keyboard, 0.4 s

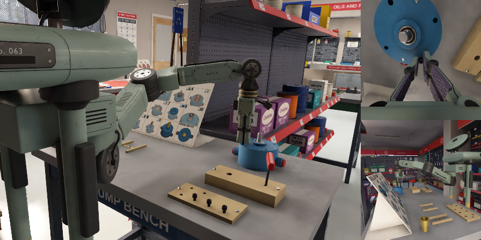R 239 295 971, 0 100 0, -33 0 -94, 10. Base. Camera 399, 1 24 97, 100 -3 0

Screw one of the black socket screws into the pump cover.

> d1 f4 s1 x10
